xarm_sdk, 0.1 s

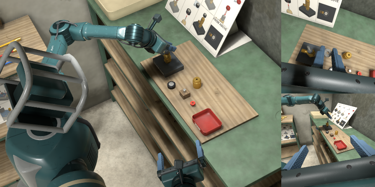R 379 -160 1111, 29 94 -20, 93 -22 30, 110. L 556 364 1021, 68 16 -71, 22 -97 0, 19. Base. Camera 132 -912 2277, 14 65 -75, 94 -33 -11
right.set_servo_cartesian([378.9, -160.0, 1110.9, 123.2, -68.7, 131.5])
right.set_gripper_position(850)
left.set_servo_cartesian([556.5, 363.7, 1021.1, 179.9, -44.5, 13.0])
left.set_gripper_position(146)
base.move(0.0, 0.0, 0.0)

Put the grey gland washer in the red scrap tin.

right.set_servo_cartesian([378.8, -160.1, 1111.1, 123.2, -68.7, 131.5])
left.set_servo_cartesian([557.5, 305.4, 1025.0, 179.7, -45.2, 10.6])
left.set_gripper_position(86)
